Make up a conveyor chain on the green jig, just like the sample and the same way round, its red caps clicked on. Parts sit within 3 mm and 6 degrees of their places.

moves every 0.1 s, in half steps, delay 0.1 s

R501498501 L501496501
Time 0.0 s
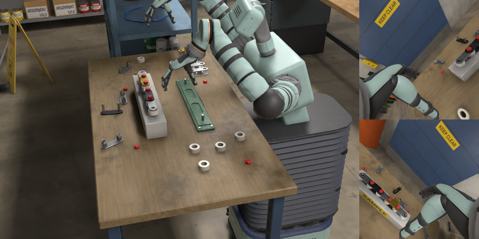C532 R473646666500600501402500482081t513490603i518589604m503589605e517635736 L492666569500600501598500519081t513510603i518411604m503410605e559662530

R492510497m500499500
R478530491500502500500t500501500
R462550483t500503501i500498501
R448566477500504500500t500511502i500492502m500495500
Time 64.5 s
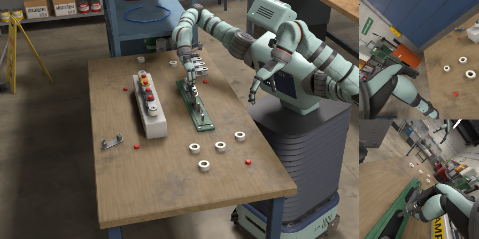C532 R502711659500599489514489402009t512528604i521551606m506548605e511669758 L557666548499600501580500560081t513510603i518411604m503410605e633662541

R501498504
hold
hold
R501498501
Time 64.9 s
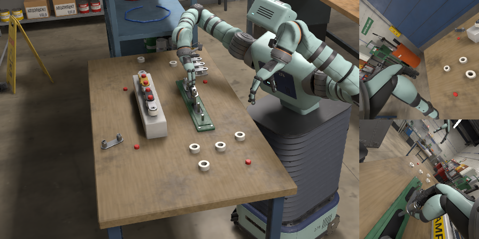C532 R502711660500599489514489402009t512528604i521551606m506548605e512669759 L557666548499600501580500560081t513510603i518411604m503410605e633662541

R501500499
hold
hold
hold
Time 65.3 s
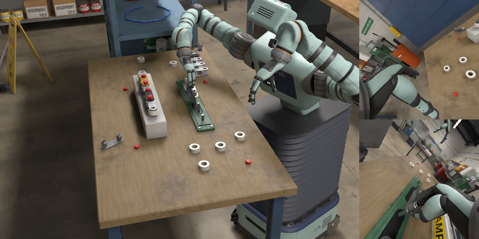C532 R501712659500599489514489402009t512528604i521551606m506548605e511669759 L557666548499600501580500560081t513510603i518411604m503410605e633662541

hold
R504498502500500503500
R504500502497498503500
R504500502494500500500
R503500503493500498500
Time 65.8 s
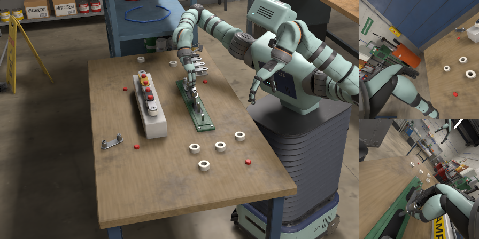C532 R502712659499599488515488402009t512528604i521551606m506548605e512670759 L557666548499600501580500560081t513510603i518411604m503410605e633662541

R500500503493500498500t505515495m499498499
R500500503492500500500
R501500504493500501500
R503502503494500500500
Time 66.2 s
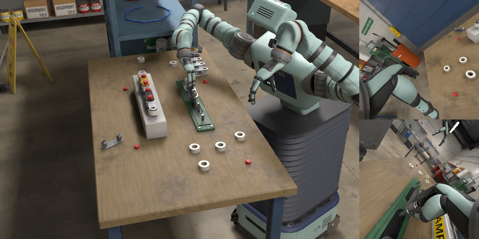C532 R502713660500598483515483403009t513528604i521551606m505548605e513670761 L557666548499600501580500560081t513510603i518411604m503410605e633662541

R501506501
R501508501
R503508500
R503506500
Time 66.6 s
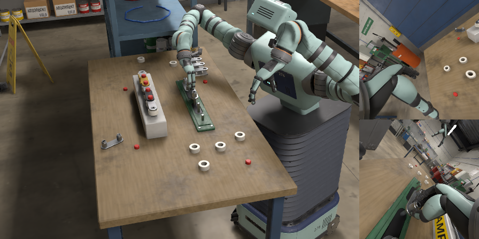C532 R501715660501598480515480403009t513528604i521551606m505548605e514671761 L557666548499600501580500560081t513510603i518411604m503410605e633662541

R503506500
R503508503t504515495i497485494m501499500
R503508503
R503508500
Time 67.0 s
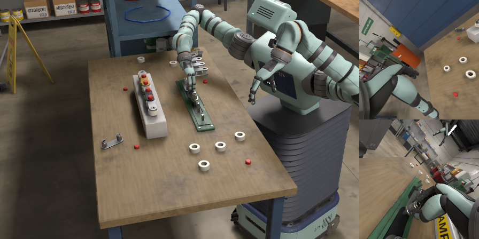C532 R502718660501598480515481403009t513528604i521551606m505548605e514671761 L557666548499600501580500560081t513510603i518411604m503410605e633662541

R503508500
R501508501
R501506501
R503506500
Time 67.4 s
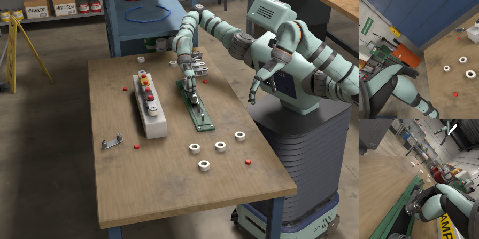C532 R502720660501598480515481403009t513528604i521551606m505548605e514671761 L557666548499600501580500560081t513510603i518411604m503410605e633662541

R504508502
R503508503
R501504501
hold
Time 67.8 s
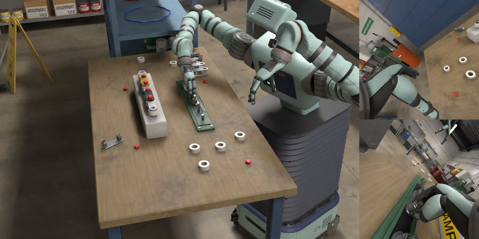C532 R502723660501598480515480403009t513528604i521551606m505548605e513671761 L556666548499600501580500560081t513510603i518411604m503410605e633662541

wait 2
R503498500t503510497i497489496
Rt501503499i499497499m500499500
Rt500499500i500501500m500501500
Rt500499500i500501500m500502500
Rt500498500i500502500m500503500
Rt500497500i500502500m500503500
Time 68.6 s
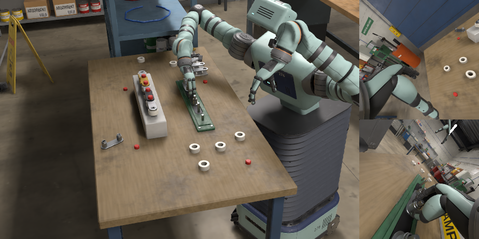C532 R502723660501598480515481403012t512526604i522553607m505549605e513671761 L557666548499600501580500560081t513510603i518411604m503410605e633662541

Rt500493500i500507499m500509500
Rt501490500i499509499m500512500
Rt501494500i499506499m500509500
Rm500504500
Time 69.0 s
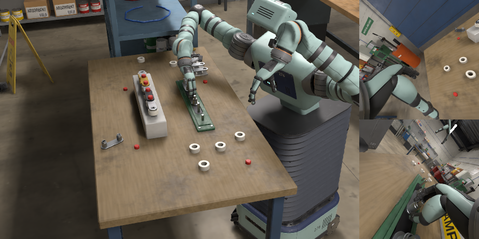C532 R502723660501598480515480403029t513519604i521560606m505559605e513671761 L557666548499600501580500560081t513510603i518411604m503410605e633662541

Ri499500500
hold
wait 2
R501490499
R500468500
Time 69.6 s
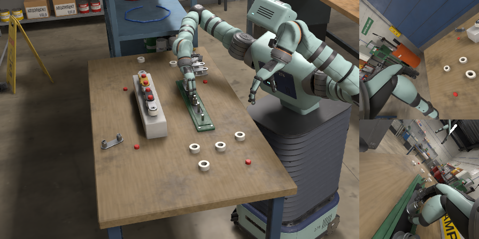C532 R502723660501598480515480403031t513517604i520561605m505561605e513671761 L557666548499600501580500560081t513510603i518411604m503410605e633662541

R500450500503500500500
R503448497514500500500
R503454494525500501500
R502462496527500502500
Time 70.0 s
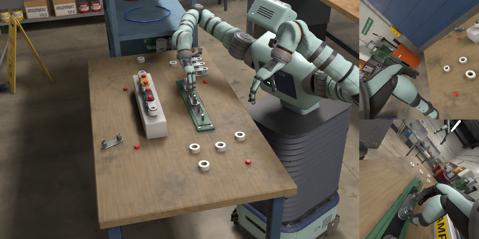C532 R502714660500599488515488402031t513518604i520561605m505561605e513670760 L557666548499600501580500560081t513510603i518411604m503410605e633662541

R501470499521500502500
R503482500
R503492500503500500500
hold
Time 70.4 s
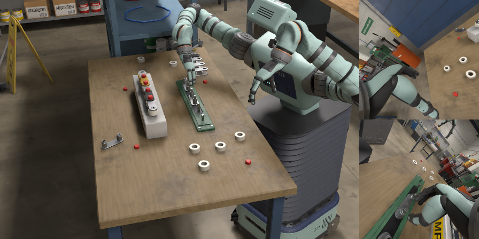C532 R502709660499600500515500401031t513518604i520561605m505561605e508667755 L557666547499600501580500560081t513510603i518411604m503410605e633662541

R501498501
hold
hold
R504490502 L504490502e500490503
R506474503499500501500e501478499 L507472504499500501500e511470509
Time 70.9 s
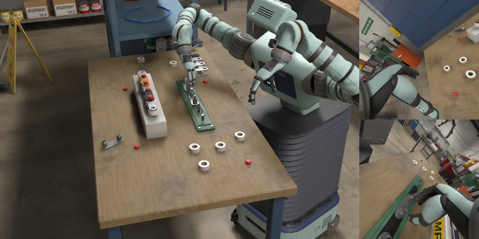C532 R501709660499600500515500401031t513518604i520561605m505561605e508667755 L557666548499600501580500560081t513510603i518411604m503410605e633662541

R507456504e503462500 L508454506e515450513
R507446504e500456497 L508444506e511442514
R503450503e497458497 L506448503e508446512
R500456500e496460496 L500456500e507450510
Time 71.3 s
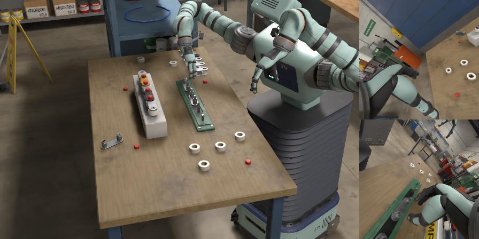C532 R502699660499600500515500401031t513518604i520561605m505561605e509660755 L558656549499600500580501560081t513510603i518411604m503410605e636652544

R499458499e496462496 L499460499e507452510
R500462500e496466496 L499464499e507454510
R501464501e496472496 L500462500e505456509
R500468500e492478494 L499468499e504458507
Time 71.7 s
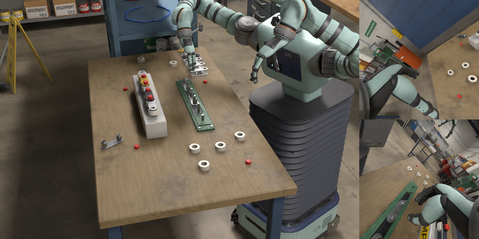C532 R502691660499600500515500401031t513518604i520561605m505561605e509652755 L557647548499600500580501560081t513510603i518411604m503410605e638641547

R499482499e490488493 L497484500500500500500e504468504
R499496499501500499500e492500494 L499498499e501486501
Re493508496
L500498497
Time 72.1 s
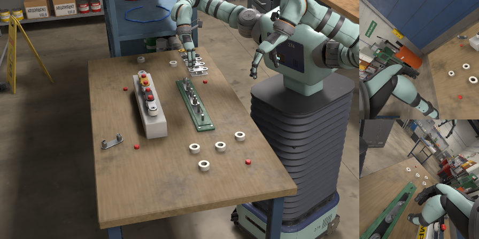C532 R502688660500600500515500401031t513518604i520561605m505561605e508648754 L557645548499600500580500560081t513510603i518411604m503410605e640634548

hold
L504494504500500500500
B500500498
B501502489
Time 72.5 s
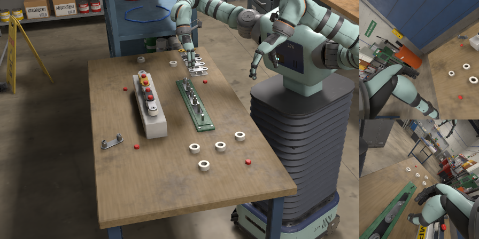C532 R502688660500600501515501401031t513518604i520561605m505561605e508649754 L556645548499600501580500560081t513510603i518411604m503410605e640634548

B502505477
B503508465
L503498497 B504510453
B506512443
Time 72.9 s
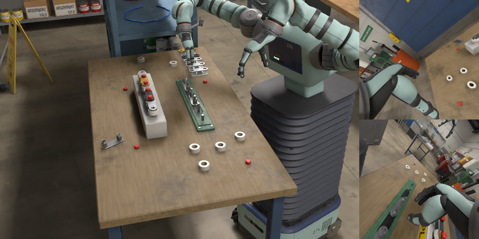C532 R501688667500600500507500400031t513518604i520561605m505561605e514649759 L546645551499600501585500553081t513510603i518411604m503410605e632634545

B506513435
B507514430
B507515426
B507516425
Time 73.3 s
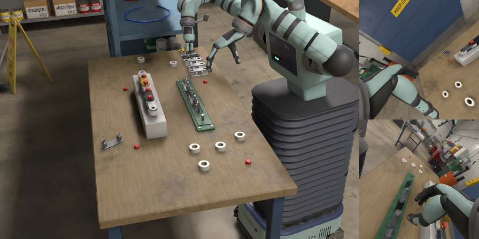C532 R503688685500600500486500401031t513518604i520561605m505561605e532649772 L524645562499600501594500535081t513510603i518411604m503410605e607634539

B507516426
B507515430
B507513436
B506511444
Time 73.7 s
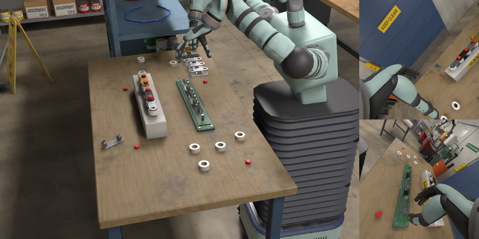C532 R508688703500600501465500406031t513518604i520561605m505561605e557649782 L502645578500600501599500513081t513510603i518411604m503410605e578634538

B504510454
B503507465
B502505478
B501502490
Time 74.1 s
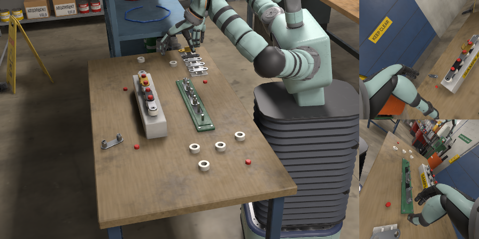C532 R513688713500600501453500412031t513518604i520561605m505561605e574649785 L491645591500600501600500500081t513510603i518411604m503410605e559634541

hold
hold
hold
hold
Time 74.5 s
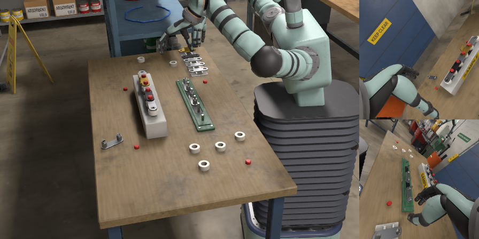C532 R514688714500600501452500412031t513518604i520561605m505561605e576649786 L490645592500600501600500499081t513510603i518411604m503410605e557634542

hold
L484520498500494500500m500501500
L463546496500488500500m500501500
L449566496500482500500t500495501i500503501m500502500
L441580495500478500500t500498501i500502501m500502500
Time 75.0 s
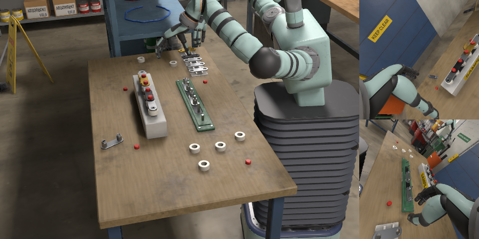C532 R514688714500600501452500412031t513518604i520561605m505561605e576649786 L486650591500600501600500504081t513510603i518411604m503411605e555636542

L436586497500478503500t500493502i500505502m500504500
L436586497500478503500t500499500i500502500m500502500
L435586498500476503500i500501500
L432588498500476503500t500501500i500500499m500501500
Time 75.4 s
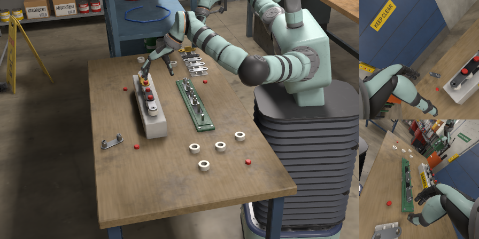C532 R514688714500600501452501412031t513518604i520561605m505561605e576649786 L472669590500600501598500520078t513505605i518416606m503414605e547643545

L432588498500478503500
L434588497499478501500t500499500i500502500m500502500
L434586497500476503500t500495501i500503501
L436584500500476503500t500498500i500502500m500502500
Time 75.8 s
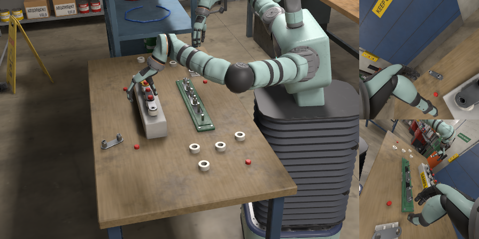C532 R514688714500600501452501412031t513518604i520561605m505561605e576649786 L457689589500600500593500537078t513506605i518416605m503415605e537652553

L439580500500478503500t500497500i500504500
L443574498500480503500t500492501i500507501m500503500
L449566499500482503500t500499500i500501500m500501500
L453554497500484503500t500502499i500498500
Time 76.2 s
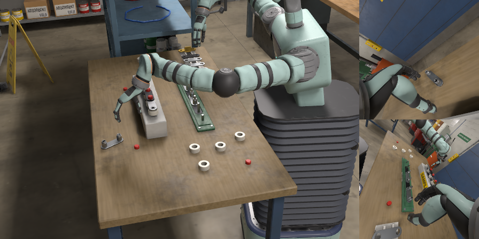C532 R514688714500600501452501412031t513518604i520561605m505561605e576649786 L443707589500600501585499552069t513501605i518421606m503418605e529662565

L463544496500486503500t500503499m500501500
L473534498500490503500t500503500i500499500m500501500
L484524498497494503500t500501500
L492514497497496503500
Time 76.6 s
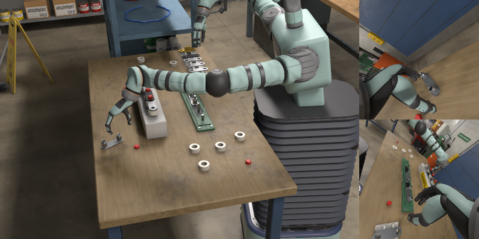C532 R514688714500600501452501412031t513518604i520561605m505561605e576649786 L434718588500600501580499561071t513502605i518420606m504419605e524668578

L497504497t500499500
L501498499501498501500
L504496499
hold
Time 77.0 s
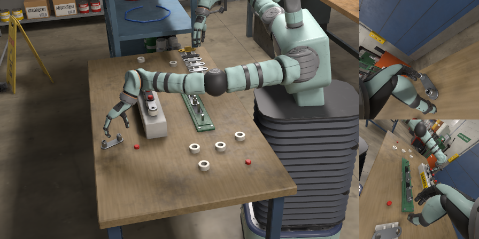C532 R514688714500600501452500412031t513518604i520561605m505561605e576649786 L432720588499600500578500562071t513502605i518420606m504419605e523670582

hold
Lt500501500i500498500
Lt500503500i501495500m500498501
Lt500506499i502493499m501494500
Lt500507499i502494499m502492500
hold
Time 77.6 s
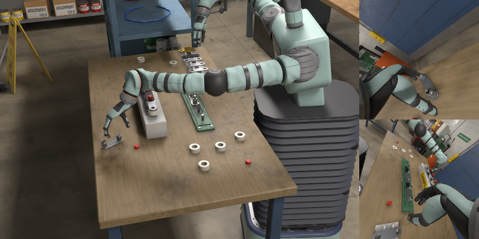C532 R514688714500600501452500412031t513518604i520561605m505561605e576649786 L432720588499600500578500562079t513506604i519414605m504415606e523670582

hold
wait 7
Lt500496501i500503501m500501500
Lt500495502
Lt500490502i500504501m500503500
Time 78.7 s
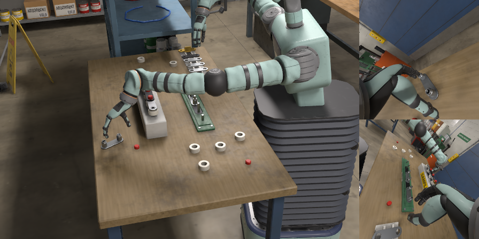C532 R514688714500600501452500412031t513518604i520561605m505561605e576649786 L432720588499600500578500562081t513508604i520412605m505411605e523670582

L506496500t500494500i500504500m500503500
Lt500494500i500506500m500508500
Lt500492500i500510500m500512500
L507496499t500489500i500511500m500512500
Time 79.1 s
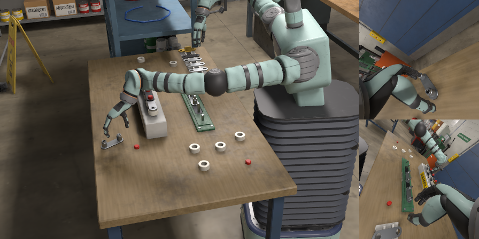C532 R514688714500600501452500412031t513518604i520561605m505561605e576649786 L433720588499600500578500563069t513500605i520419605m505417605e523670581

Lt500489500i500511500m500512500
L506498500500502500500t500490500i500511500m500512500
L504506499t500490500i500511500m500512500
L504518499t500500499i500500499m500501500
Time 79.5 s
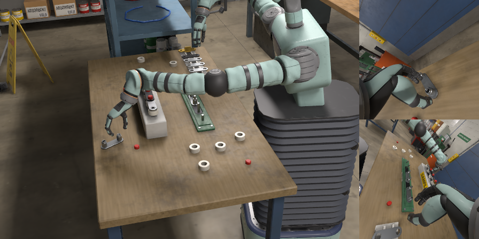C532 R514688714500600501452500412031t513518604i520561605m505561605e576649786 L433720589499600500579500562042t513487605i520433606m505433606e523670581

L504526499t500494499i500503499m500503499
L503530497t500498500i500504500m500504500
L504524499t500497500i500504500
L506514500t500500501i500501500m500502500
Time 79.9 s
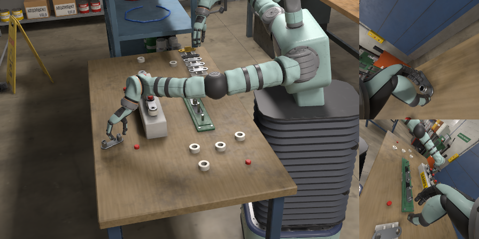C532 R514688714500600501452500412031t513518604i520561605m505561605e576649786 L433727588499600500579500562032t513483604i520438605m505438605e523673582

L504506499t500493499i500502500m500503499
Lt500499500i500500501m500501500
Lt500497499i500501500m500502500
Lt500492498i500504499m500505499
Lt500497500i500505500m500503500
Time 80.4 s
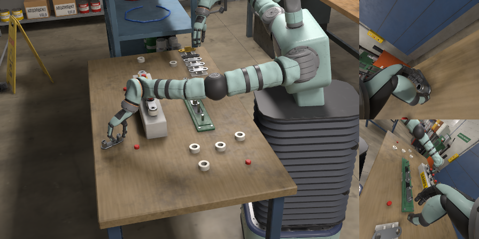C532 R514688714500600501452500412031t513518604i520561605m505561605e576649786 L433729589499600500579500562027t513480604i520439606m505441605e523674582

Lt500498500m500504500
Lt500504501i500504500m500503501
Li500505500m500504501
Li500505500m500505500
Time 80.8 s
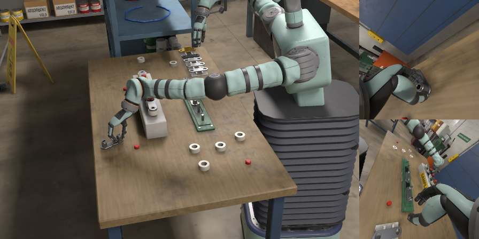C532 R514688714500600501452500412031t513518604i520561605m505561605e576649786 L433729589499600500579500562019t513476604i520445605m505445605e523674582

Li500505500m500506500
Lt500501500i500506500m500506500
Li500506500m500506500
Li500506500m500500499
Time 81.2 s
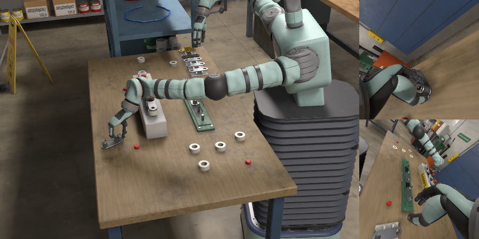C532 R514688714500600501453500412031t513518604i520561605m505561605e576649786 L433729588499600500579500562016t513479604i520451606m505451606e523674582

Lt500497500i500502499m500502499
Lt501490498i499503498m500504498
Lt501485497i499504498m500506498
Li499505498
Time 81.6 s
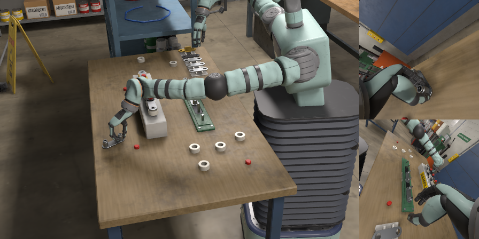C532 R514688714500600501452500412031t513518604i520561605m505561605e576649786 L433729588499600500579500562013t513479605i520454605m505454605e523674582

Li499506498m499506497
Li498507498m499507497
hold
L507494499
L509494497
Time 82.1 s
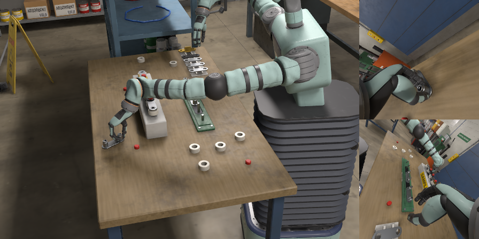C532 R514688714500600501452500412031t513518604i520561605m505561605e576649786 L433729589499600500579500562012t512478604i520453606m505454605e523674582

hold
hold
L506494500
hold
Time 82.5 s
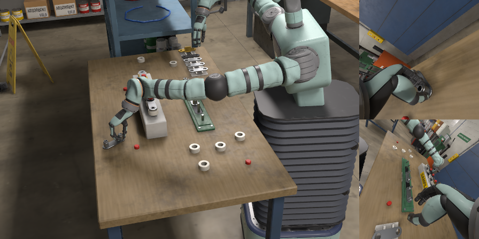C532 R514688714500600501452500412031t513518604i520561605m505561605e576649786 L433728588499600500579500562011t512478605i520453606m505454605e523674581

L504492499
L504470499
L508442500500502500500
L523418503500512500500e507456461
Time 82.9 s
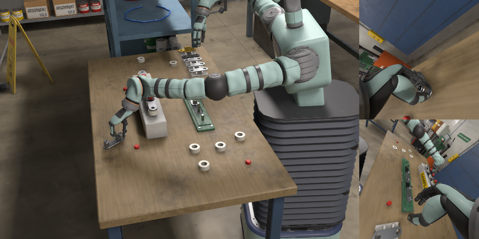C532 R514688714500600501452500412031t513518604i520561605m505561605e576649786 L433726589499600500579500562011t512478604i520453606m505454605e523673580

L537406507500522503500t502487497i499507497e516448438
L546414508500530503500t502486496i499508496m499507496
L553432510500536500500t502484495i498509496m499508496
L553446513500538500500t502483495
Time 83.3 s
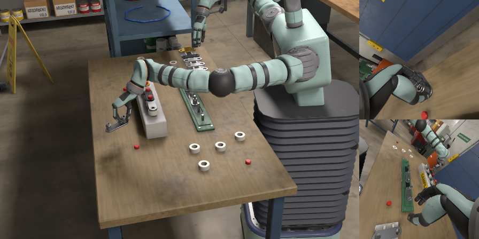C532 R514688714500600500452500412031t513518604i520561605m505561605e576649786 L440708590497600500587502549011t513477604i521453606m505454605e528663567

L552454514500538500500t502484495m500508496
L553462513500538500500i498510496
L555466514501540501500
L555468514501540501500
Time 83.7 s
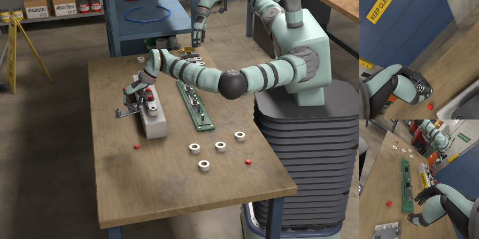C532 R514688714500600500453500412031t513518604i520561605m505561605e576649786 L450699593496600500597504523010t513477604i520453606m505455605e535659555

L555470514500538500500
L555476517500538500500
L555480517501538501500
L553482516501538501500
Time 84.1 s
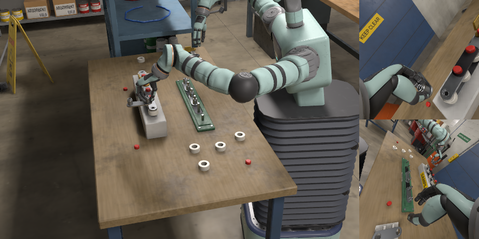C532 R514688714500600501452500412031t513518604i520561605m505561605e576649786 L462693597495600501600505494010t513477604i521453606m505455605e542657546

L553484513501540501500
L555488514501540501500
L555492514501538501500
L553494516503538500500
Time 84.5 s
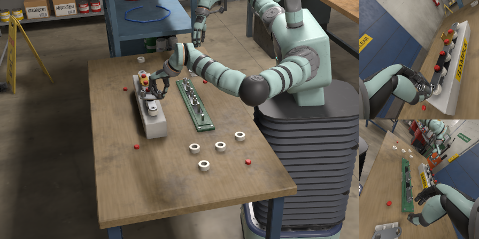C532 R514688714500600501453500412031t513518604i520561605m505561605e576649786 L473691600494600503594507466010t513477604i521453606m505455605e549656540

L553494516503540500500
L555494514503540500500
L555496514504538502500
L553500516504538502500
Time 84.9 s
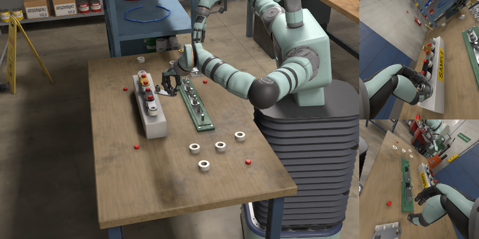C532 R514688714500600501453500412031t513518604i520561605m505561605e576649786 L484690604494600505580508440010t513477604i521453606m505455605e556657535

L552504514501538501500
L552508514503538500500
L552512514503540500500e512508492
L550518516503538500500e509506495
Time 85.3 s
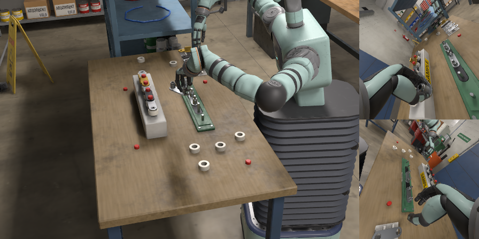C532 R514688714500600501453500412031t513518604i520561605m505561605e576649786 L495691608494599508560510420010t513477604i521453606m505455605e560658532

L549524514503536500500
L545528513503534500500
L541534511503530500500
L531538509501524499500
